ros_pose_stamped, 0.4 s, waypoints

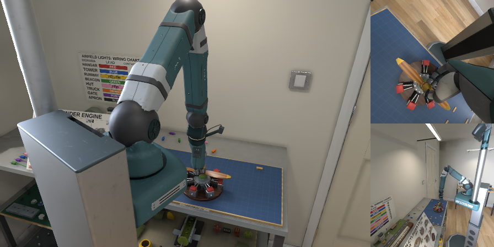R 437 91 127, 54 27 -80, -71 -36 -60, 18, tips 15 30 124, 24 62 125, 6 65 126. Base. Camera -278 -458 794, 66 59 -47, 66 -75 -1
pose: {position: {x: 0.4366, y: 0.0910, z: 0.1269}, orientation: {x: -0.807, y: 0.499, z: -0.166, w: 0.269}}
gripper: {position: 0.0185}
thumb: {thumb_x: 0.0150, thumb_y: 0.0296, thumb_z: 0.1244}
index: {index_x: 0.0235, index_y: 0.0616, index_z: 0.1247}
middle: {middle_x: 0.0060, middle_y: 0.0646, middle_z: 0.1261}
base: {forward: 0.0000, left: 0.0000, turn_left: 0.000}

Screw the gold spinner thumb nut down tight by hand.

pose: {position: {x: 0.4385, y: 0.0914, z: 0.1268}, orientation: {x: -0.819, y: 0.479, z: -0.159, w: 0.273}}
gripper: {position: 0.0156}
thumb: {thumb_x: 0.0150, thumb_y: 0.0302, thumb_z: 0.1244}
index: {index_x: 0.0236, index_y: 0.0617, index_z: 0.1247}
